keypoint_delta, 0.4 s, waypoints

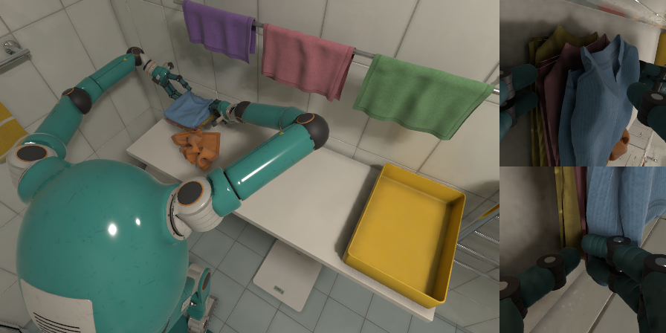R -154 767 864, -53 56 64, -48 -82 32, 2, tips 0 -10 145, 12 7 145, -12 10 147. L -286 745 960, 78 54 -32, 46 -84 -29, 71, tips 0 44 146, 12 -43 147, -12 -44 146. Base. Camera 1667, -2 79 61, 100 2 0

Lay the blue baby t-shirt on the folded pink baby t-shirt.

R497500502502504499498497502t500500500i500505502m500500500 L505500497498503500503496498t500499500i500500500m500502501 B500500500
